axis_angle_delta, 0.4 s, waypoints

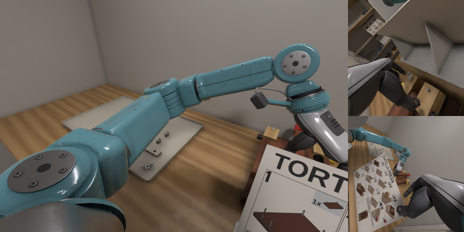R 420 -200 383, 0 0 -100, 50 87 0, 17, tips 15 24 124, 15 69 125, 7 44 74. L 502 131 135, -1 0 -100, -6 100 0, 51, tips 15 -4 124, 16 -95 125, 7 -44 74. Base. Head 60 31. Camera 164 78 408, 43 74 -52, 87 -50 0

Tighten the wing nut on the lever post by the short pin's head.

right position: 0.0 0.0 0.0; gripper: 1.7; thumb: 0.0 0.0 0.0; index: 0.0 0.0 0.0; middle: 0.0 0.0 0.0
left position: -0.4 -2.2 1.8; rotation: -0.11 0.51 0.86 16.5; gripper: 3.3; thumb: 0.1 -1.9 -1.8; index: 0.0 0.0 0.0; middle: 0.0 0.0 0.0
base: 0.0 0.0 0.0
